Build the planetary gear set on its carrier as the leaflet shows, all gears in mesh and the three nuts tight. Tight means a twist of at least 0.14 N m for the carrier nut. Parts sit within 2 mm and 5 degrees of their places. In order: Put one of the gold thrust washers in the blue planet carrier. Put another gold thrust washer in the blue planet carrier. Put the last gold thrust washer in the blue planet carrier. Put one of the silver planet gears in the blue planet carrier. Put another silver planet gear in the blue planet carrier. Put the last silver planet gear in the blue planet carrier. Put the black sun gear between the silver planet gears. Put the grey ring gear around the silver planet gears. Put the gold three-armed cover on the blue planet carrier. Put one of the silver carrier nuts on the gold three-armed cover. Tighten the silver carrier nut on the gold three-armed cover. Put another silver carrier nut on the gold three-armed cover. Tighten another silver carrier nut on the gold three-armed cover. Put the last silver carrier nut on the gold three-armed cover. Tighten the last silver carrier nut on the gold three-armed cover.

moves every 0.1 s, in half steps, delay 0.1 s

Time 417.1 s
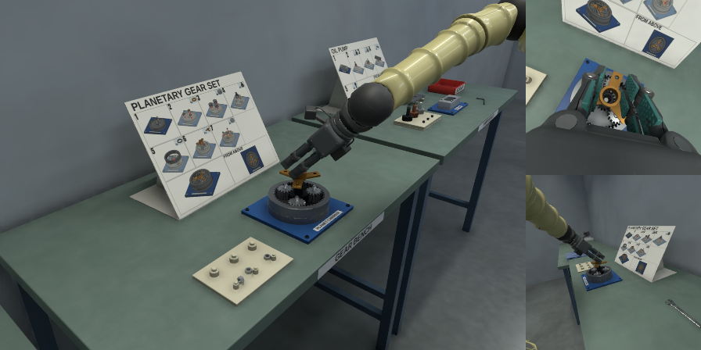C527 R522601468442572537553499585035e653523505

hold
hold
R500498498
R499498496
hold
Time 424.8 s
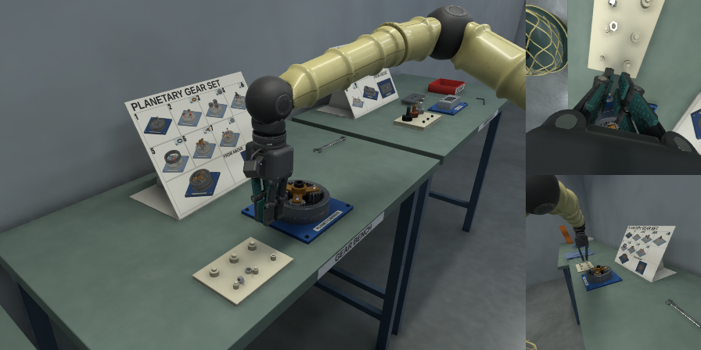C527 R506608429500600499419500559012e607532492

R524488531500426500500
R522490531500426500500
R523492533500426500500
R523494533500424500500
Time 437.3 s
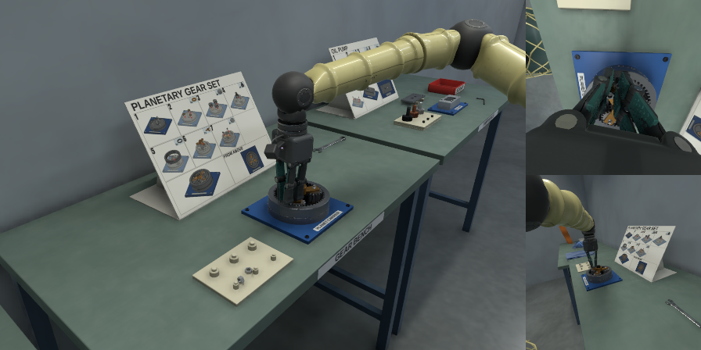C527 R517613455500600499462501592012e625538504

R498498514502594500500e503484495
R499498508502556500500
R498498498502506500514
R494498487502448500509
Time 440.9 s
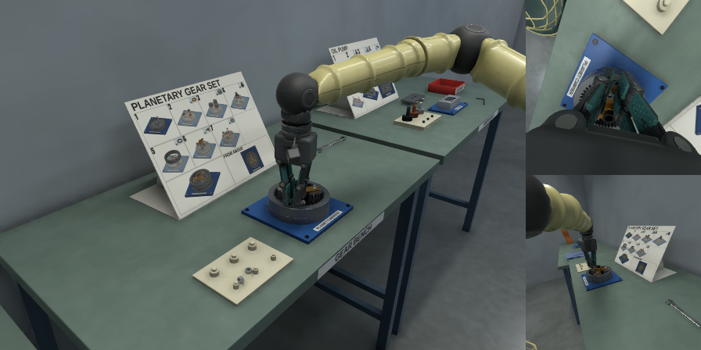C527 R518613453500600500419500559012e625541505

R490500514502606500500e497482492
R492500515502608500500e501478494
R496500517502608502500
R500500512502582500500
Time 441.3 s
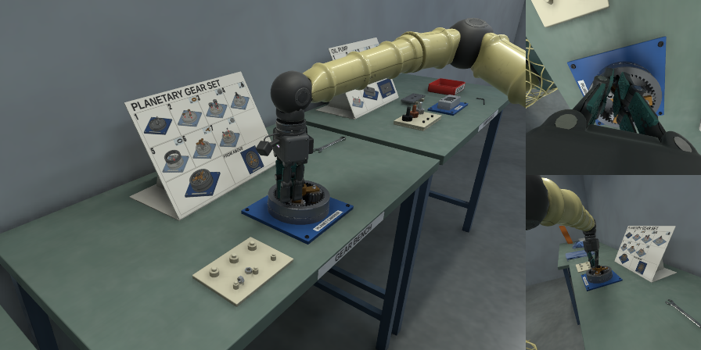C527 R516613456500600500477500597012e625539504

R501500506502544500514
R497500494502488500509
R492500483502434500500
R491498477500402500500
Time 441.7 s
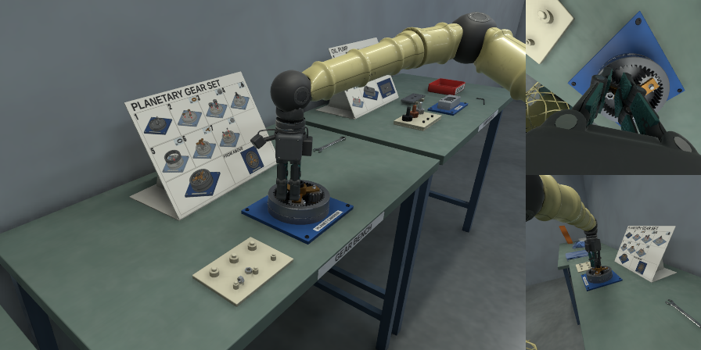C527 R516613456500600500502500600021e624537503

R499498476500394500500e491526505
R507500475500394500500
R515502478500392500500
R520500483500392500500
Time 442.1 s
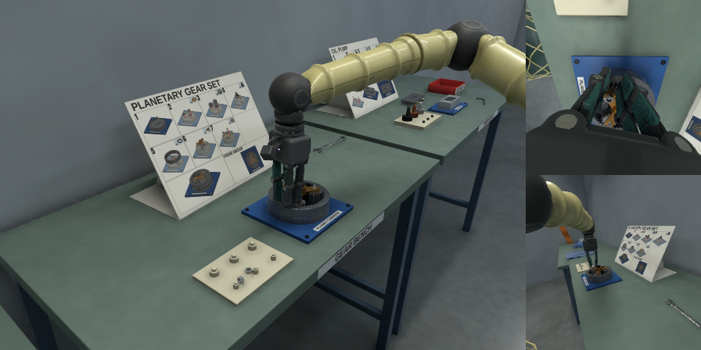C527 R516613451500600500429500571021e623541504

R525500489500394500500
R527500494500394500500e518524514
R526500498500396498500e520526515
R525500503500396498500e518524514
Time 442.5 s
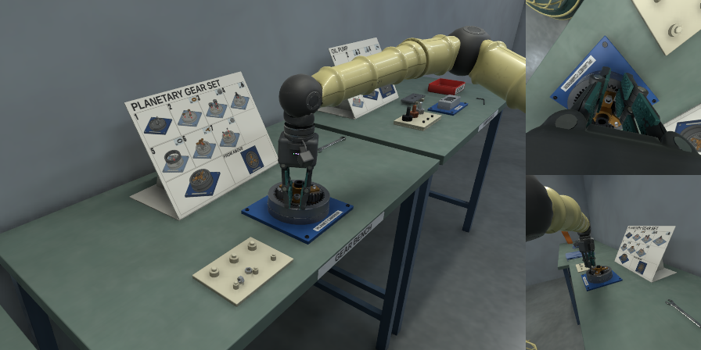C527 R522613449499600501400499497021e627546507

R521500509500398498500
R518498516498402500500
R513500518498402500500
R505500522500402500500
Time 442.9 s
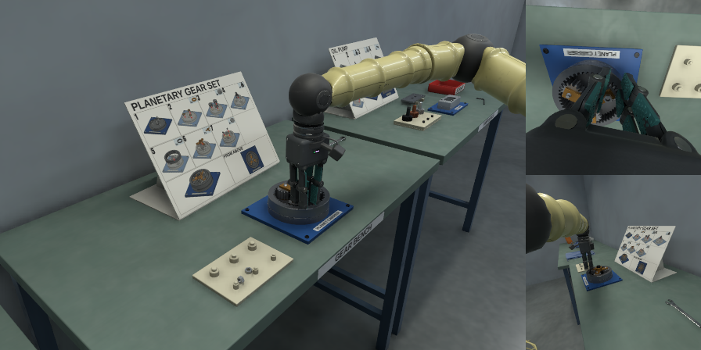C527 R526613451499600500424500435021e631549509

R499500520502404500500e505518505
R498500514502432500500e503514504
R499500506500472500500e500508502
hold
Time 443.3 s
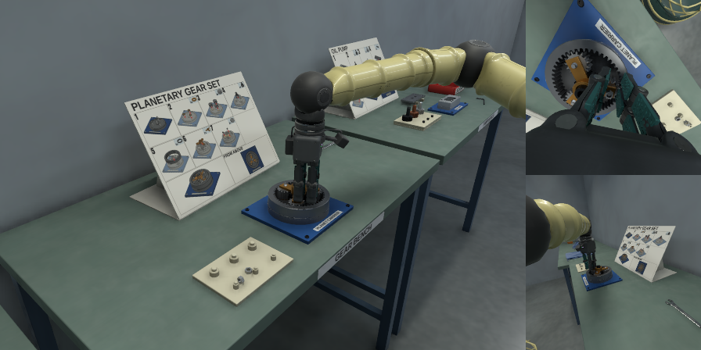C527 R526613456499600500481500402021e633553511

hold
R500500498500506500479
R499500496500518500500
R497500492500550500500
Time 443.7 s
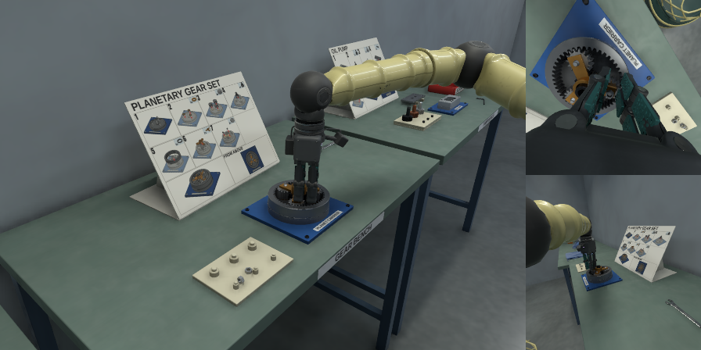C527 R526613456499600500478500402014e633553511

R494500485500582500500
R490500485500596500500e487486492
R488500485500596500500e483488490
R486500488500598500500e485484490
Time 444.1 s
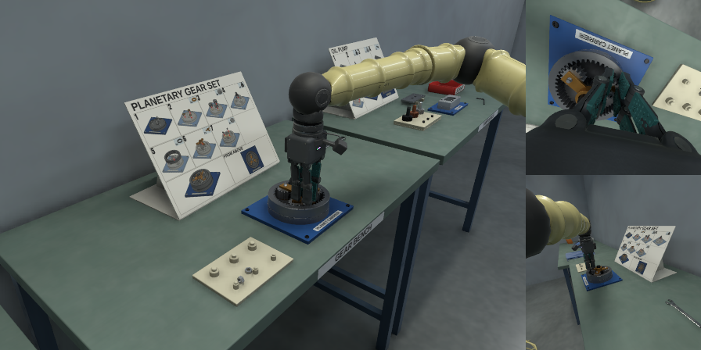C527 R525613453500600500433500426012e631550509

R485500490500602500500e485482490
R483500494500602500500e485484490
R481500496500602502500e486482490
R482500500500604502500e488482489
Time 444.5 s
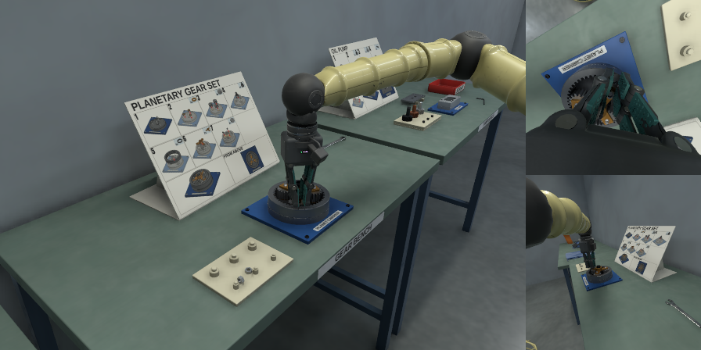C527 R521613452500600500400500504012e627545507

R482500504500602502500e491482491
R485500506500602502500e495482493
R487500510500604502500e497480492
R488500514500606502500e497480492
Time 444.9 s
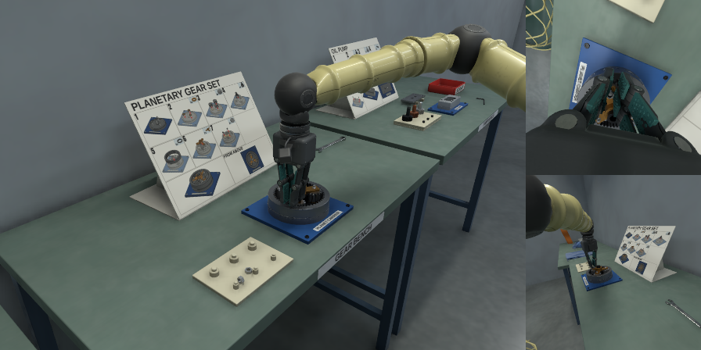C527 R518613453500600500432500574012e625541505

R492500515500608502500e501480494
R494500517502608502500e503478494
R498500512502582500500
R499500506502544500515
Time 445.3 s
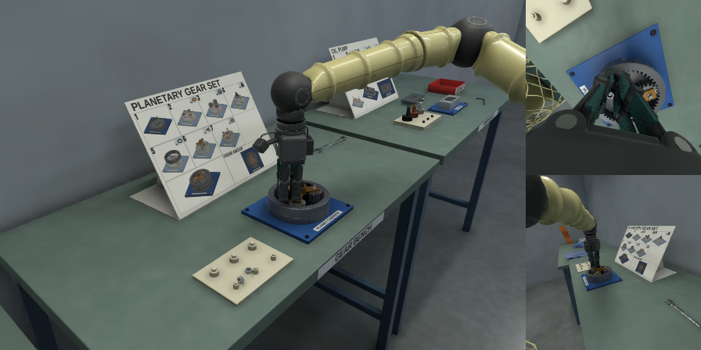C527 R517613457500600500505500600012e625537503

R495500495502490500509
R490498485500432502500
R493498479500400500500
R501500476500394500500e488524504
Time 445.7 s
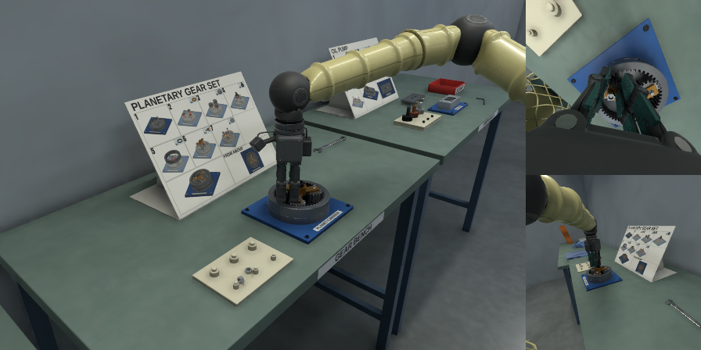C527 R515613456500600500493500600021e624538503

R506500473500394500500e495526507
R513500478500394500500
R520500483500394500500
R525500489500392500500
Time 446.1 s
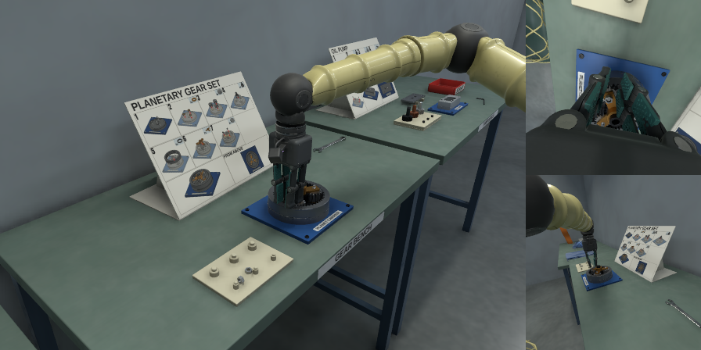C527 R517613450500600500417500555021e624543505

R527500494500394500500
R526500498500396500500e520526515
R525500503500396498500
R522502511500398498500
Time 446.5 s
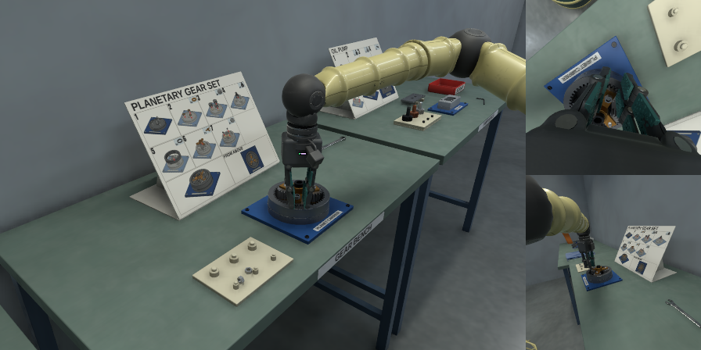C527 R523613449499600501403499478021e628548508

R518500516500400500500
R515500518500402500500
R505500522500402498500e511520509
R497500521500404498500e505524507
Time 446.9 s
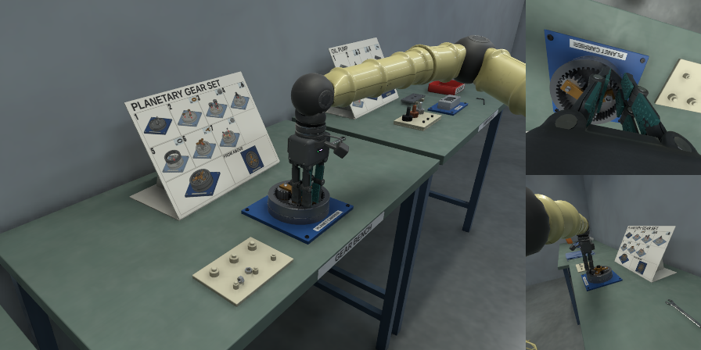C527 R527613453499600500445500416021e632551510

R496500515500432500500
R501500506500472500500
R502498500
hold
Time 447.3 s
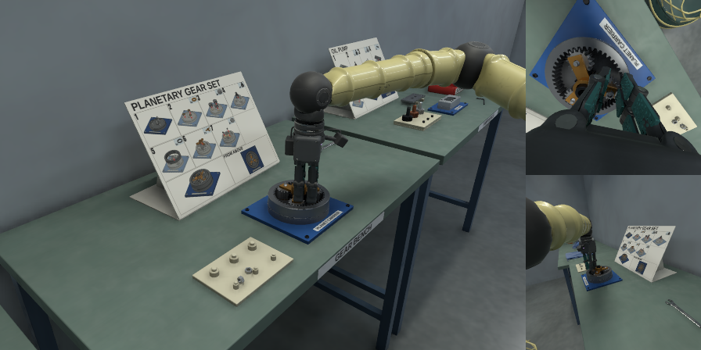C527 R526613456500600500482500402021e633553511

R500500498500500500479
R500500500500504500500
R500500498500512500500
R497498492500540500500
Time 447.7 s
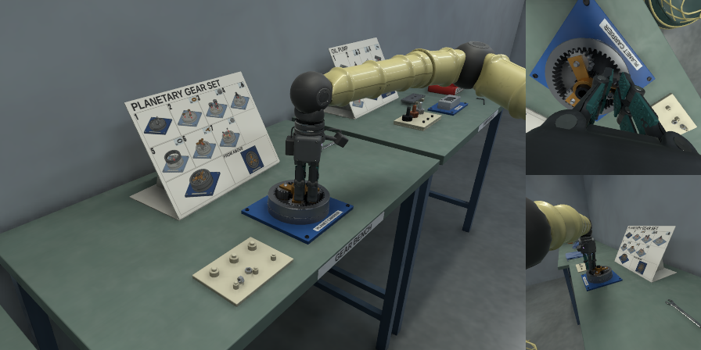C527 R526613456500600500479500402012e633553511

R494498487500574500500
R490498485500594500500e487486492
R488498485500598500500e485488492
R484498488502598502500e483486490
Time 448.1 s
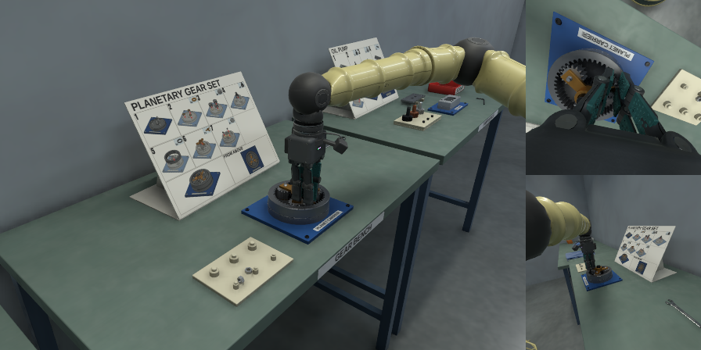C527 R525613453500600500430500429012e630550509

R483498492502600502500
R481498495500602502500
R482498498500602502500
R482498500500602502500
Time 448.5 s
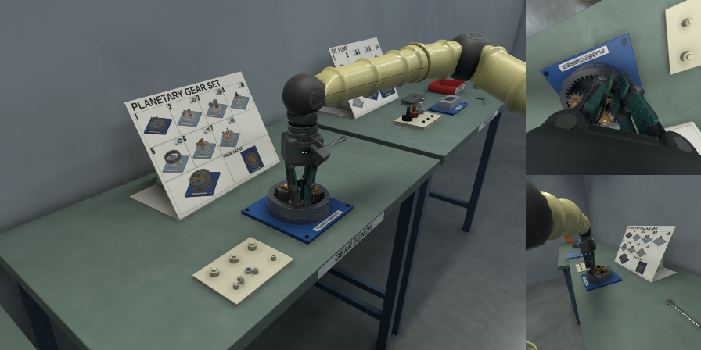C527 R521613452500600500400500498012e627546507

R482498504502604500500e491482491
R483498508502604500500e491488493
R485498512502604502500
R490498514502606502500
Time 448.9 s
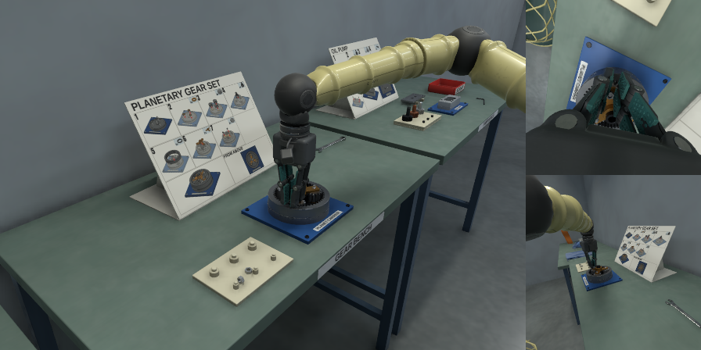C527 R518613453500600500428500570012e625542505

R492498515502606500500
R496498517502606500500
R498498514502594500500
R499498508502556500500e502492498
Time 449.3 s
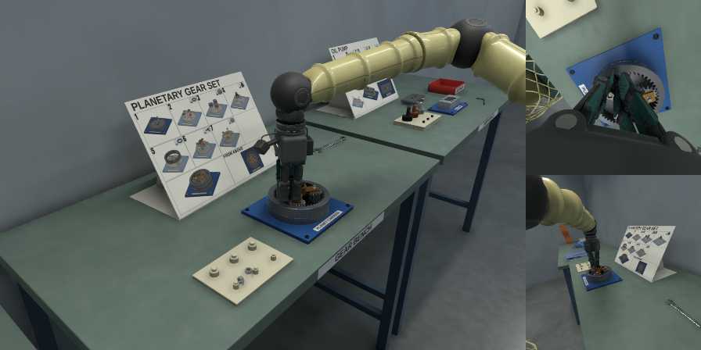C527 R516613456500600499492501600012e625538504

R498498500502506500514
R494498489502448500509
R491498479500408500500
R496500474500396500500
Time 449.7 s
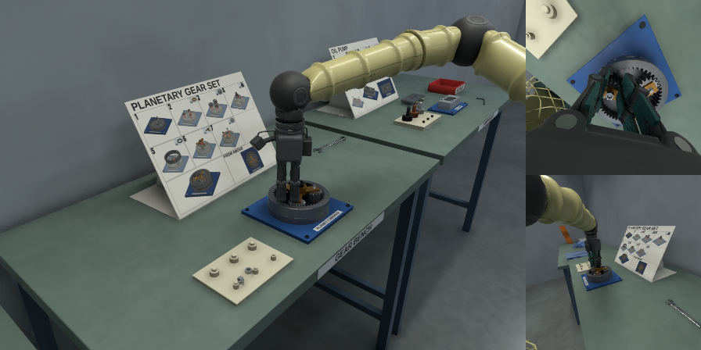C527 R516613456500600500489500599021e624539503

R504502473500394500500
R513500476500392500500e501524508
R518500481500392500500e508526511
R522502487500394500500e514522512
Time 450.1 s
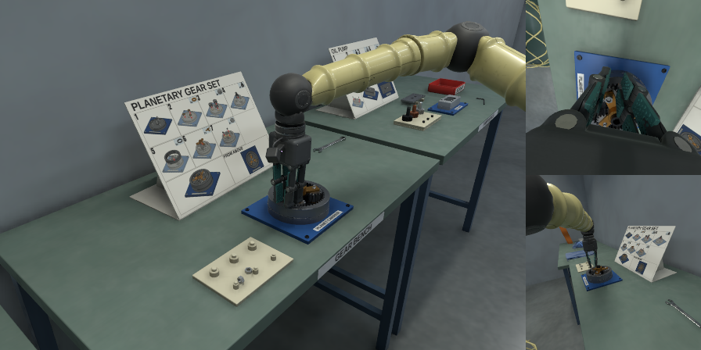C527 R516613451500600500426500568021e623542504

R527500492500394500500e518520514
R528498496500394500500e520518513
R527500502500396498500e520520513
R523500507500398498500
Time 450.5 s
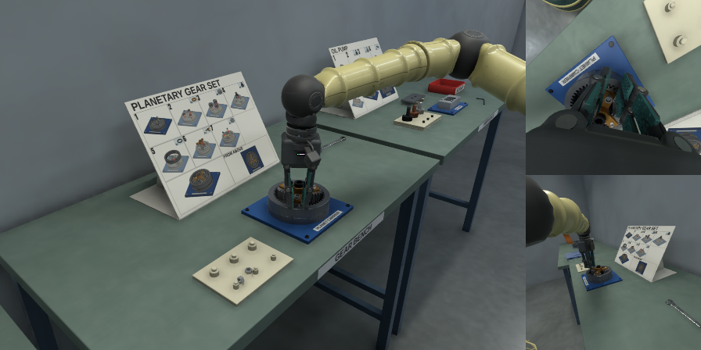C527 R523613449499600501401499483021e628548508

R518500514500402498500
R515500518500402500500
R507500521500402500500e515522510
R501500522500402498500e507522507
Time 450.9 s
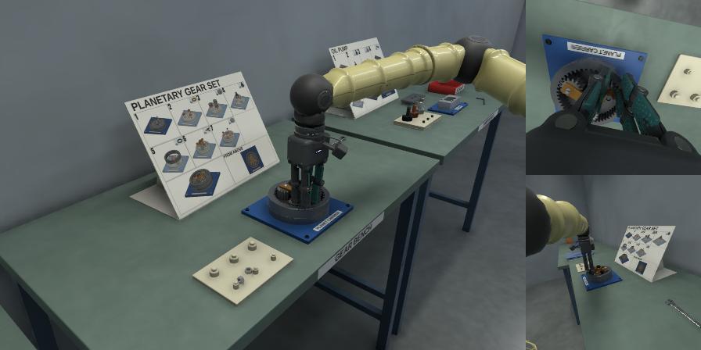C527 R526613452499600500433500426021e632550510

R496500519500422498500e505516505
R497500508500460500500
R500500500
hold
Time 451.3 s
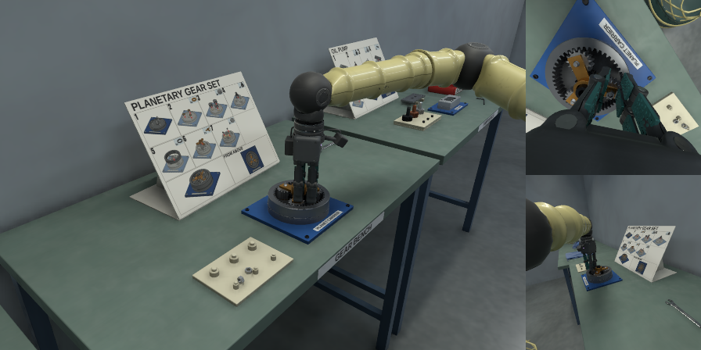C527 R526613456500600500481500402021e633554511

hold
R500498498500506500479
R499498496500518500500
R497500492500550500500
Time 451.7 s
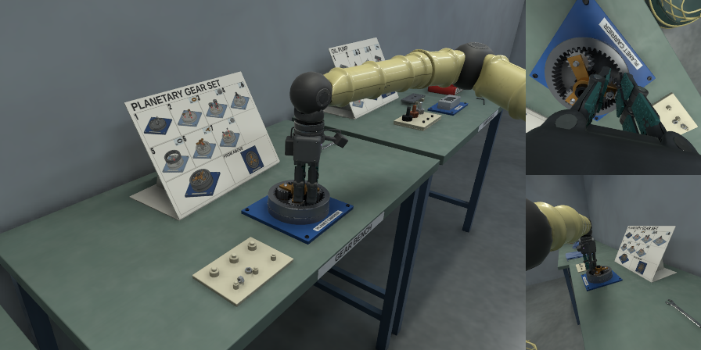C527 R526613456500600500478500402014e633553511

R494500487500582500500
R490500485500596500500
R488500485500598500500e485488492
R486500488500600500500e485490492
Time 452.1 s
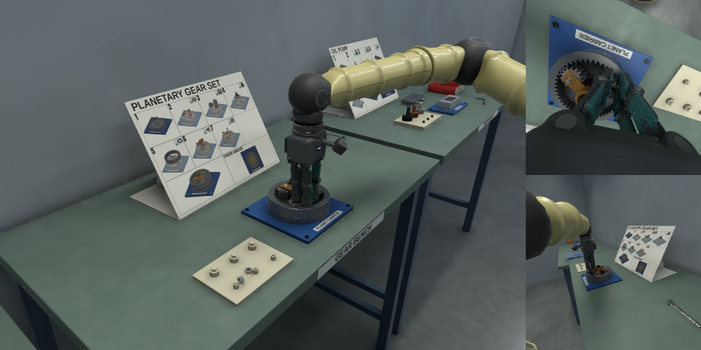C527 R525613453500600500426500433012e630550509

R483500492500600500500e483488490
R483500494500600500500
R482500498500602502500
R482500500500604502500
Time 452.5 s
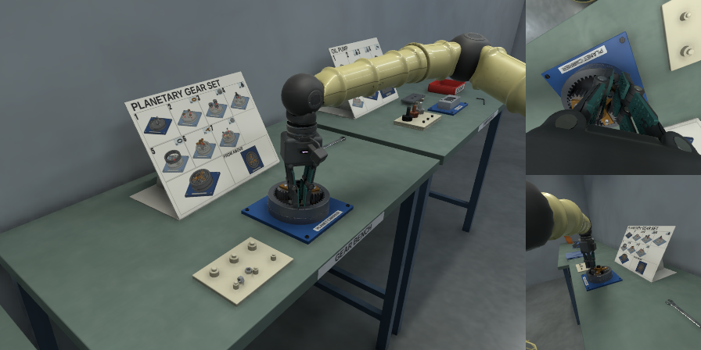C527 R521613452501600500400501504012e627546507

R482500504500604502500
R485500508502602502500e493486493
R485500510502604502500
R488500514502606502500
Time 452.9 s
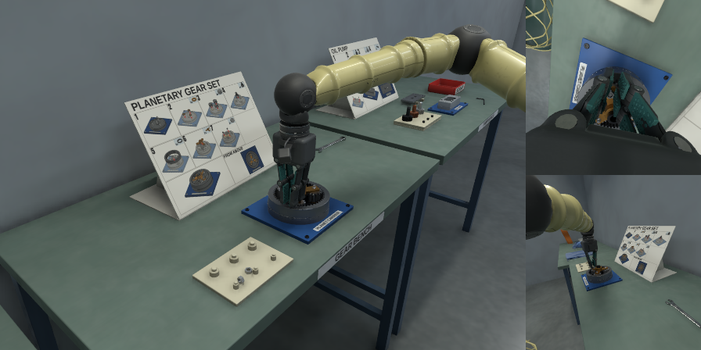C527 R518613454500600500433500574012e625542505

R492500515502606502500
R494500517502606502500
R498500514502584502500e504488497
R499500506502544500514e502496500
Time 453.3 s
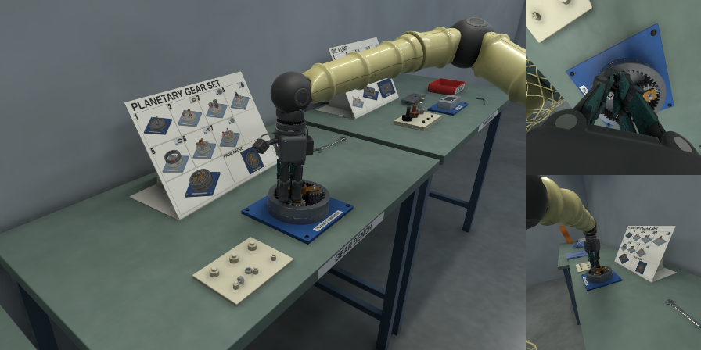C527 R517614457500600500506500600012e626538504

R495500497502488500509
R490500485502432502500
R493498477500402502500
R498498474500394500500
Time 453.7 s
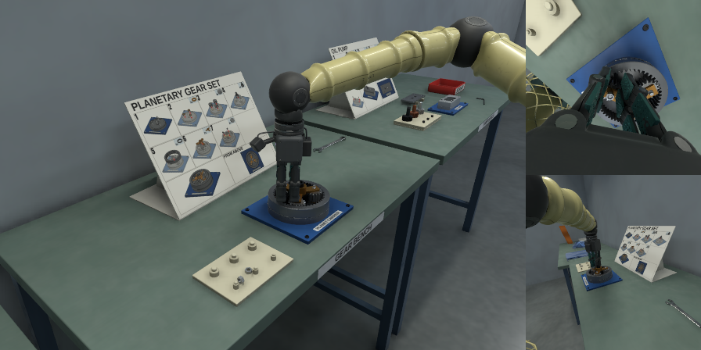C527 R515613455500600500483500599021e624539504

R507500475500394500500e495524505
R513500478500392500500e503526510
R522502483500392500500e510522511
R525500489500394500500e516516512
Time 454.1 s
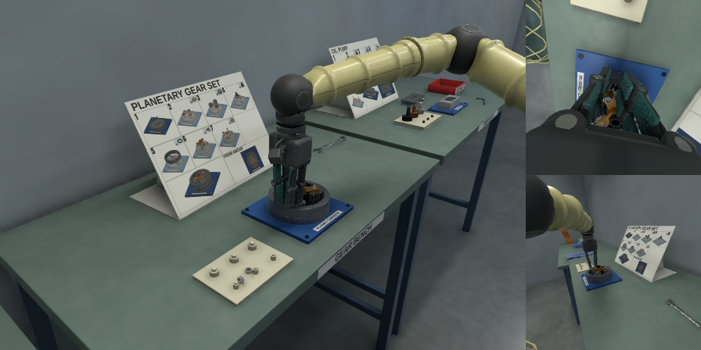C527 R517613451499600500416499555021e624544505

R527500492500394500500e516520512
R526500498500396498500e520518513
R525500505500396498500e520520513
R522498511500398500500e522520513
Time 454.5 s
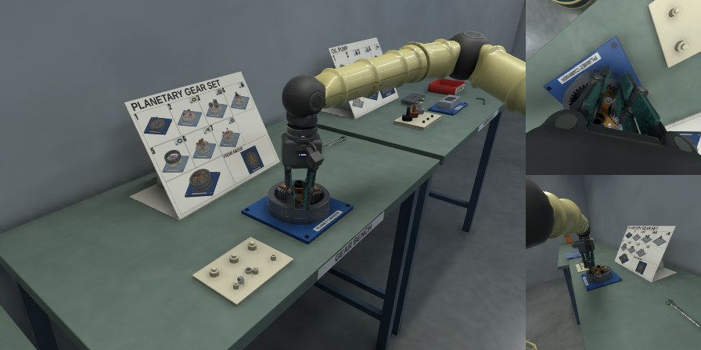C527 R522614449499600500401500488021e627547507

R518500516500402500500e520518511
R513500518500402498500e515520510
R505500520500402498500
R499500520500404500500
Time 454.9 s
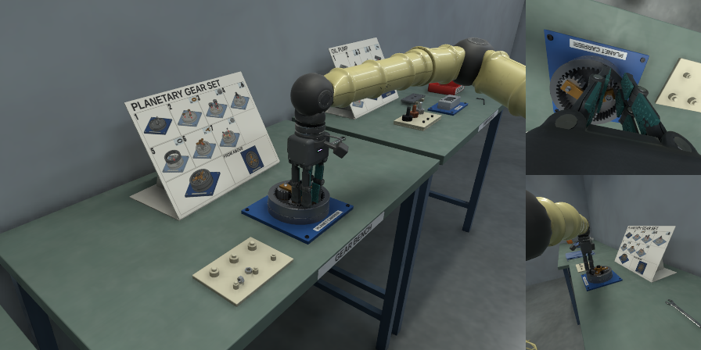C527 R526613453500600500445500417021e632552510

R498500514500432500500
R501500506500472500500
hold
hold
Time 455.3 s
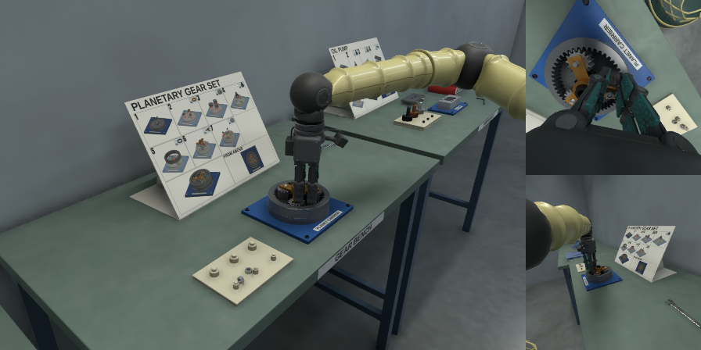C527 R526614456500600500482500402021e633554511

R500500498502506500479
R499500496500518500500
R497500490500550500500
R494498487500582500500e489490493
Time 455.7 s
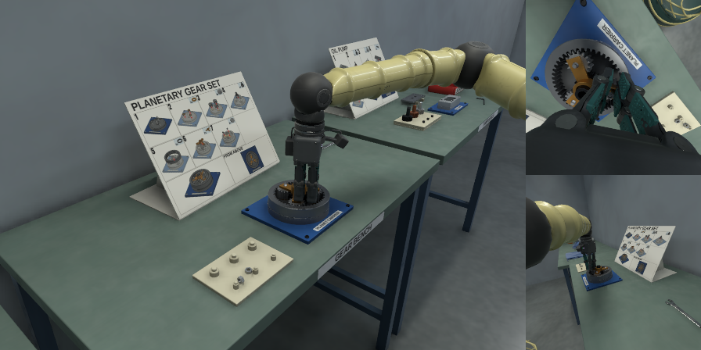C527 R526614455500600500470500404012e632552510

R490498485500596500500e487490494
R486498488500598500500e485486492
R485498490500598500500e485482490
R483498492500600500500e486480490
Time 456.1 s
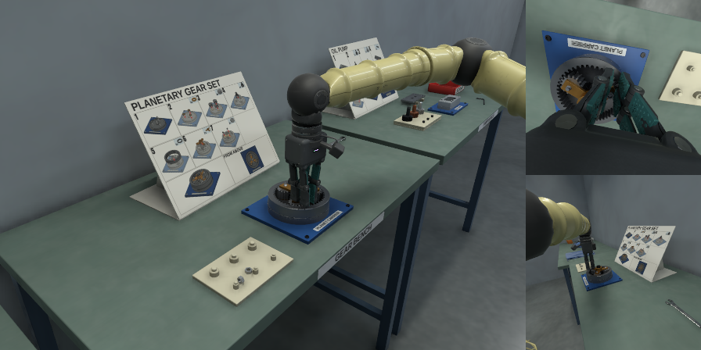C527 R524614453500600500420500440012e630550509

R481498496500602502500e486482490
R482498498502602502500e489482491
R482498502502604502500e486482490
R483498506502604502500e491482491
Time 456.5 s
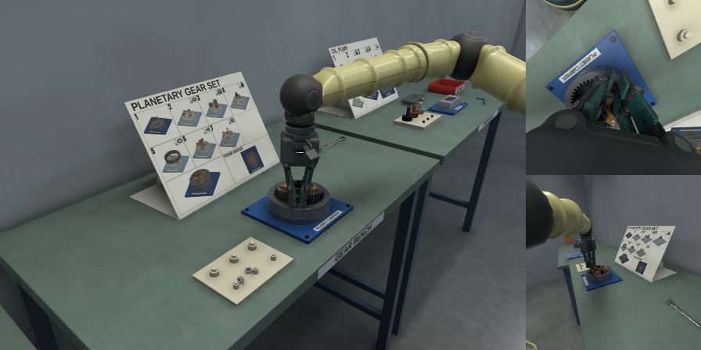C527 R520614452500600500403500523012e626546506

R485498508502602502500
R487498512502604502500
R490498514502606500500
R492498517502606500500
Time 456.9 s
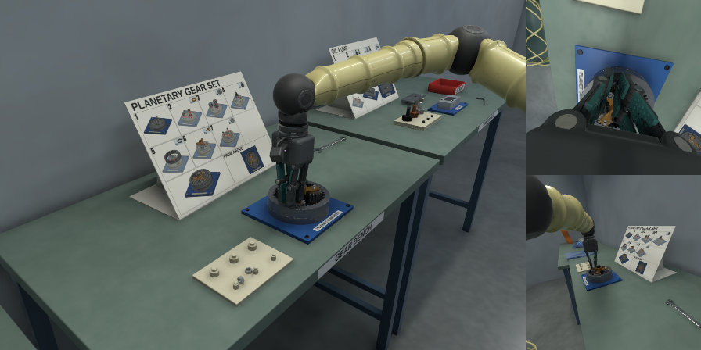C527 R517614454500600500449500586012e625541505

R496498517502608500500e503482495
R498498514502584500500
R501498506502544500514
R497498496502488500509
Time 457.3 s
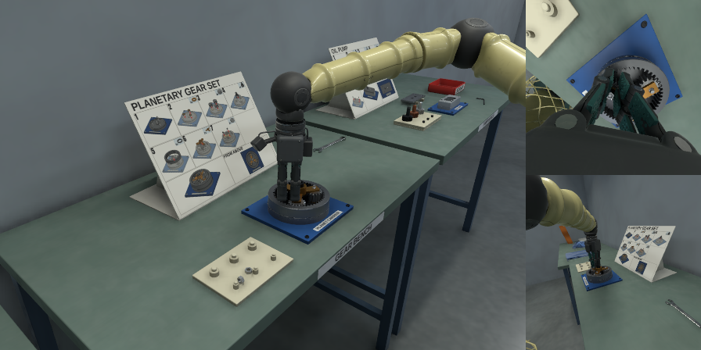C527 R516614458500600499515501599012e626538504

R492500485502432500500
R491500479500402500500
R498500474500394500500
R507500475500392500500e495522505
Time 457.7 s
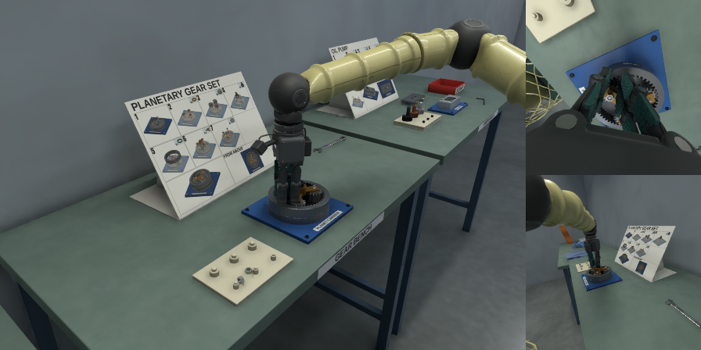C527 R515614454500600500464500593021e623541504

R515500478500392500500e503526510
R520502483500392500500e510522511
R525500489500394500500e516518512
R527498490500394500500e516520512
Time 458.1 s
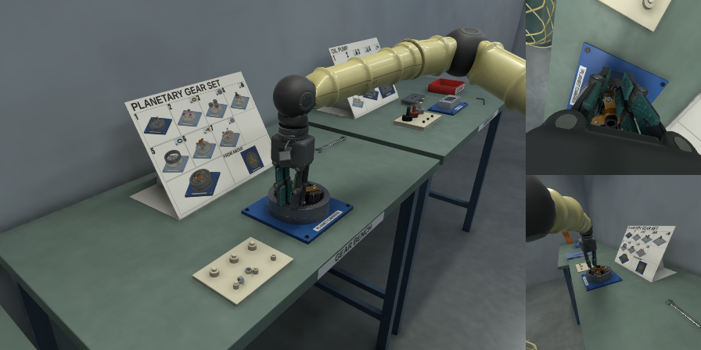C527 R519614450499600501407499537021e625546506

R526500498500396498500e520518513
R525500505500398498500e522516513
R523500509500398498500e522520513
R518500514500400500500
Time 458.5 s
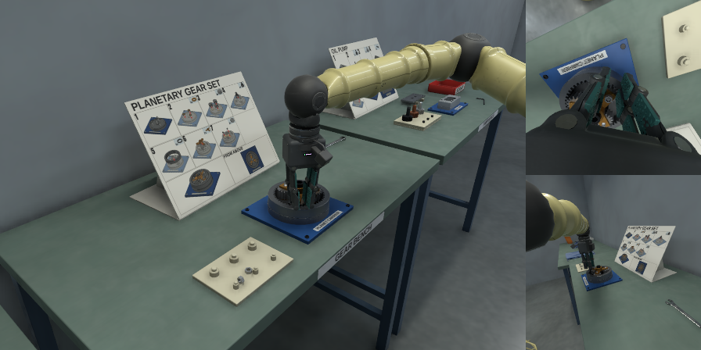C527 R524614450500600500409500459021e630550509

R513500520500402500500
R505500522500404498500
R499500520500404498500e507518507
R496500515500432500500e505516505
